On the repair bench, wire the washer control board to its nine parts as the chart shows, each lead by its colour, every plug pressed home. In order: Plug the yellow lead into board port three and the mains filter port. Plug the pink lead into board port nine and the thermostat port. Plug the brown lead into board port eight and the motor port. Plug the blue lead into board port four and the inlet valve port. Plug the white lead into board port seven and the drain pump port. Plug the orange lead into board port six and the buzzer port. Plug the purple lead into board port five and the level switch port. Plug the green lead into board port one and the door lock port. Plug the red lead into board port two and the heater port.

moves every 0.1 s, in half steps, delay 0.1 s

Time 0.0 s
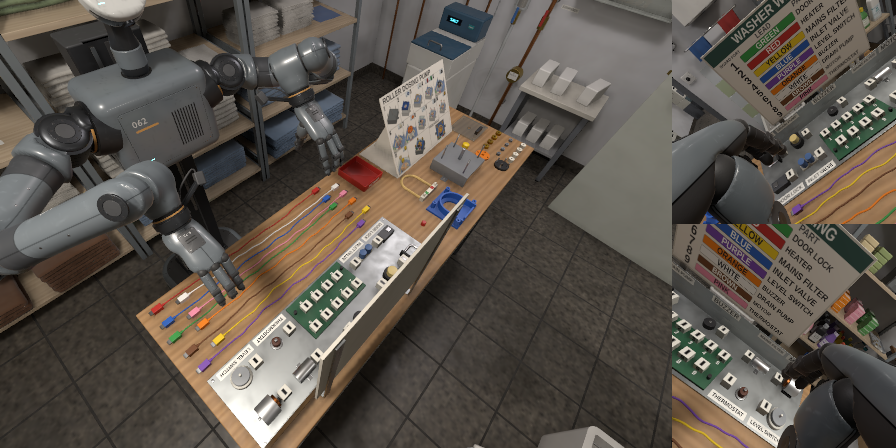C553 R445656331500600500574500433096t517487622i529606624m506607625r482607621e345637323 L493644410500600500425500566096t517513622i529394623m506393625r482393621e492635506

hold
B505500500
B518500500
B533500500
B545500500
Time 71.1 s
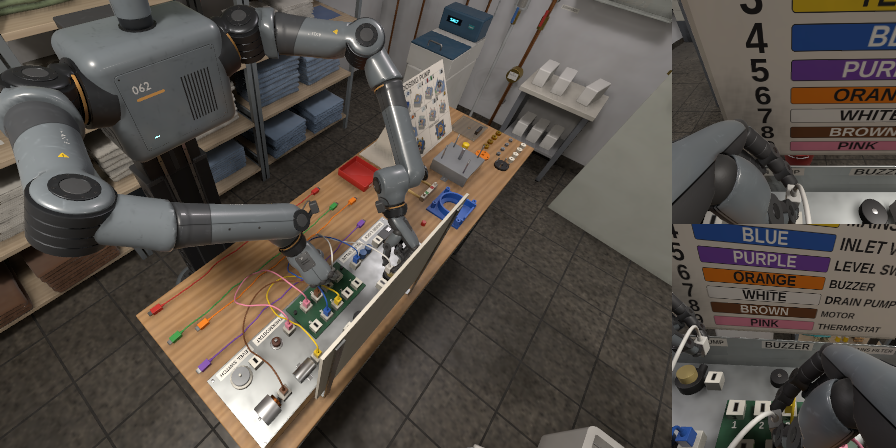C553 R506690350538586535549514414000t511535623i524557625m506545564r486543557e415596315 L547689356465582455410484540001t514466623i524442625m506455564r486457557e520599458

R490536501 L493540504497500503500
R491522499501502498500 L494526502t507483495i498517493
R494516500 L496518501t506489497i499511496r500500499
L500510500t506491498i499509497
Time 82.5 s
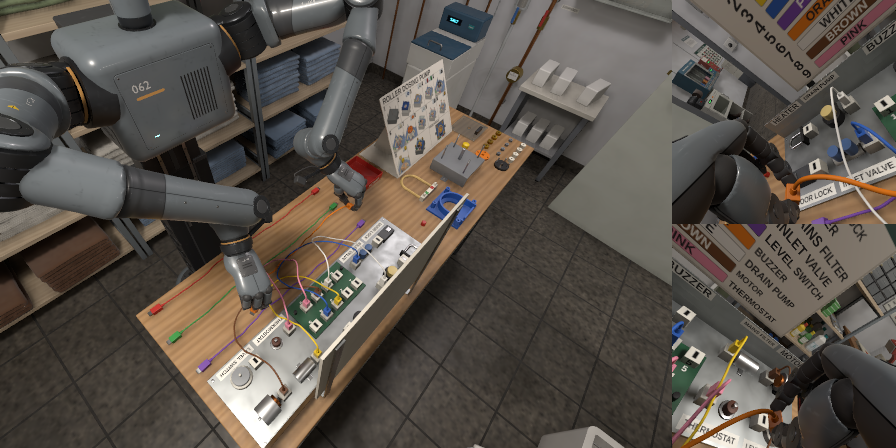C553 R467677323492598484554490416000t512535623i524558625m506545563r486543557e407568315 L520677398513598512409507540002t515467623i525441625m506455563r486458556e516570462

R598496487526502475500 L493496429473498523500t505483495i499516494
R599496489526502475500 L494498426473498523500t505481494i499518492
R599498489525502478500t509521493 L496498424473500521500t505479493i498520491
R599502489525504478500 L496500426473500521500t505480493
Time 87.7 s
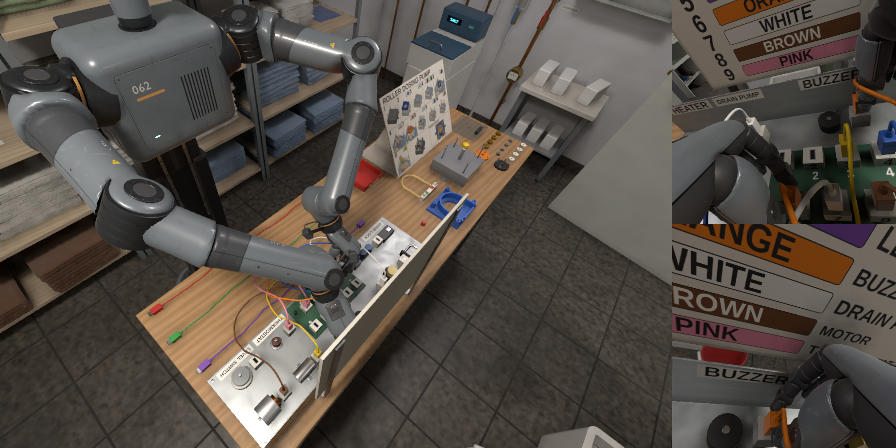C553 R519701320521597513538504408000t512534623i524557624m506545563r486543557e427603326 L514703360484596476404491528000t511466623i524444624m506455563r486458556e518597442

R491498505t506512496i499490495m500499505r500498504 L499498504t500501500i500501500
R490496507t505498500i500504500m500498508r500500506 Li500499500
R490494507t505492501i501508501m500500506r500498508 L501496502t500501500i500499500
R492488507t505490501i501507501m500500506r500498507 L499490502t500501500i500498500
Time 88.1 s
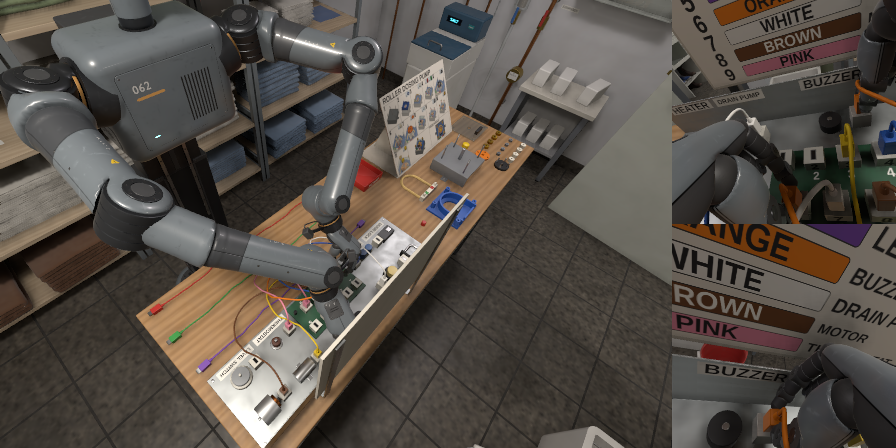C553 R518701321521597512538504408002t514534623i525562625m506543570r487542561e426602326 L514703360485596476404492528003t510469623i524442624m506455563r486458556e518597442

R494480502t502494501i500502500m500500504 L499482502t501499500i500501500
R495460497497500503500t501495500i500501499m500500503 L500466500501500498500t501505500i500495500m500500502r500501502
R492440494494498506500t501498500i500499499 L502452501505502496500t502503500i500497500m500501504r500501504
R478438488490498509500i500499500 L507444508508502493500t503503500i500495500m500501507r500501505e500454506
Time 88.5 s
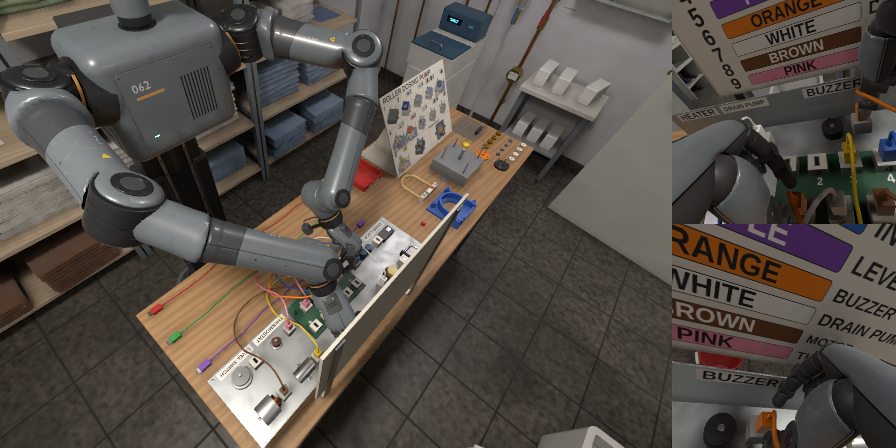C553 R517694321519598511539502408013t518525624i525566625m506544574r487540567e426598324 L514697361486596477404493528007t511471623i525439624m506455565r487458557e518594443

R462446484490498514500t500501500e483446484 L510444518512502490500t504501500m500501507r500501505e499472502
R438466483488496516500t499502500 L512456532517504488500m500500506r500501505e499462511
R421486480486496517500t499503500 L517472547519504486500t502500500m500500504r500501504e497460511
R408500478486496517500t499502500 L518486557520504483500t502500500r500500503
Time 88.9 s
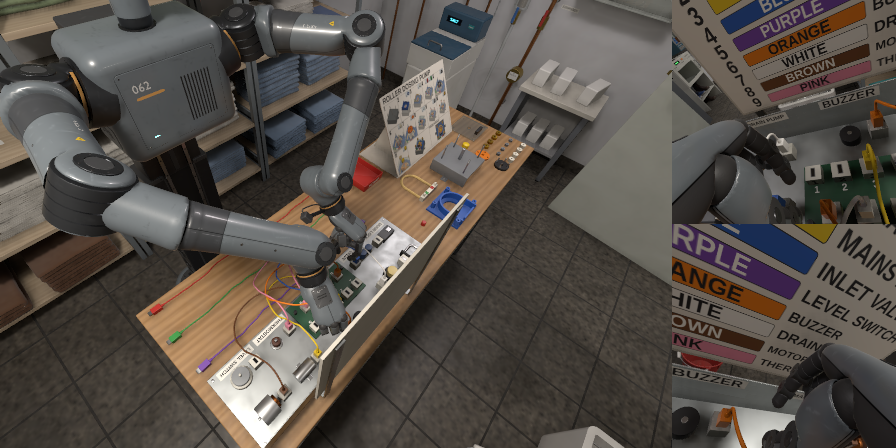C553 R506685317510600502541498409012t518526624i525565625m506544575r487540567e422587320 L517686367493599488405497530010t515473623i525436624m506457573r487460564e519585446

R403504477486496517500 L518494566522504483500r500500502
R403502477484496517500 L520496567524504482500m500500501
R403502477484498517500 L523500568524504482500
R406502479484498517500 L522502566522504483500
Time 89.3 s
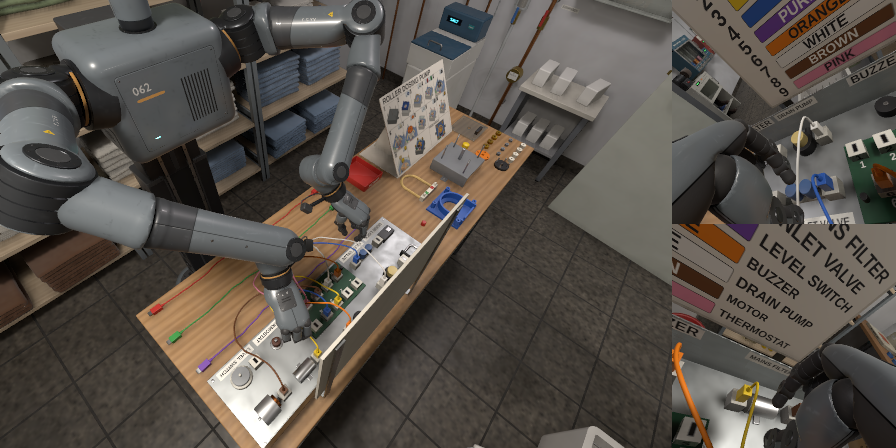C553 R484685312498600491544493411010t517528624i525565625m506544575r487540567e413579316 L522685381506600504406505533010t517473623i525436624m506457575r487460566e518580450

R408504478484496517500 L521504563522504483500
R407508476485496519500 L518508557524504482500
R407510476483496520500 L516510552524504482500
R407512476481496520500 L515514548524504482500
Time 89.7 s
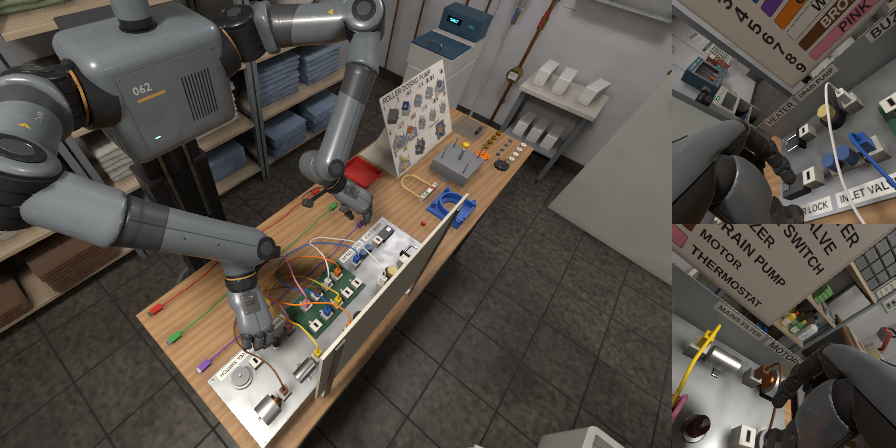C553 R463686306486597479548488413010t517528624i525565625m506544575r487540567e407574313 L527686396520596521408511537010t517473623i525436624m506457575r487460567e518578452

R409516477479496521500 L517516547524504482500
R412520479480496523500e509502501 L515520543522504483500
R416524484480496523500e515512502 L512526538522504483500
R432534489480496523500 L509536529522504483500
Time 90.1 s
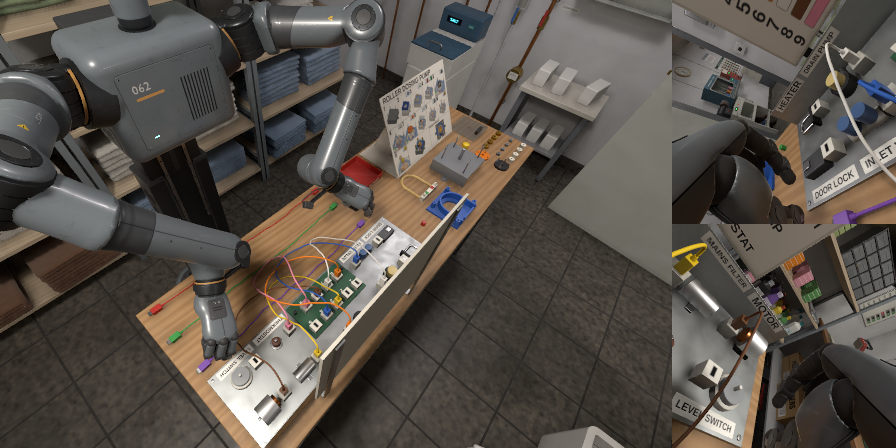C553 R443689300472589464553483417010t517528624i525565625m506544575r487540567e405573312 L530689406533588536411516543010t517473623i525436624m506457575r487460567e518580449

R450544492480496523500 L504544520521504485500
R471538494484496517500 L503536510515504489500
R485528498491498511500 L501522504510502493500
R494514502 L499510502
